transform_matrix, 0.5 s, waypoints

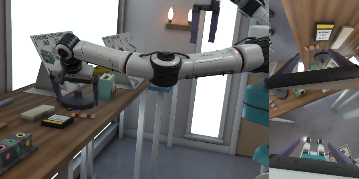R 370 43 311, 0 0 -100, 0 -100 0, 128. L 557 530 86, 38 -45 -81, 79 61 3, 128. Base. Camera -366 1238 430, 65 -71 -25, -72 -69 8
right matrix: 1.000 0.000 0.001 0.370 0.000 -1.000 0.000 0.043 0.001 0.000 -1.000 0.311; gripper: 0.128
left matrix: -0.478 0.793 0.377 0.557 0.654 0.608 -0.450 0.530 -0.586 0.031 -0.809 0.086; gripper: 0.128
base: 0.000 0.000 0.000

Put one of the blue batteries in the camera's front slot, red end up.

right matrix: 1.000 0.000 0.000 0.370 0.000 -1.000 0.001 0.043 0.000 -0.001 -1.000 0.311
left matrix: -0.552 0.754 0.356 0.567 0.633 0.657 -0.409 0.532 -0.542 0.000 -0.840 0.068
